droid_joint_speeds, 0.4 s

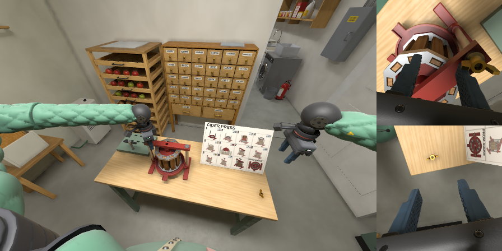R joints 79 75 -81 137 -94 91 -29, 523 -338 352, 0 0 -100, 100 0 0, 50. L joints 84 68 -99 133 78 -81 9, 549 296 262, 0 0 -100, 83 55 0, 48. Torso joints 837. Camera 144 14 803, 73 13 -67, 17 -99 0

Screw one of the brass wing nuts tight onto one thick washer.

[0.00, 0.00, 0.00, -0.01, 0.00, 0.00, 0.00, 0.55, -0.03, 0.14, 0.03, 0.01, -0.01, 0.00, 0.33, 0.57, 0.000]
